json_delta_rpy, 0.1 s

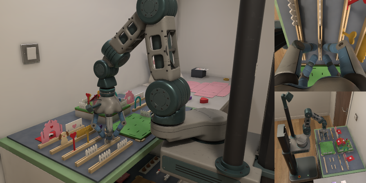R 406 139 63, 0 0 -100, 70 -71 0, 30, tips 0 -24 157, 24 0 157, 0 24 157, -24 0 157. Base. Camera -152 761 470, 54 -80 -27, -83 -56 0

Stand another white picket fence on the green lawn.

{"arm": {"position": {"x": 0.1, "y": 0.5, "z": -5.6}}}
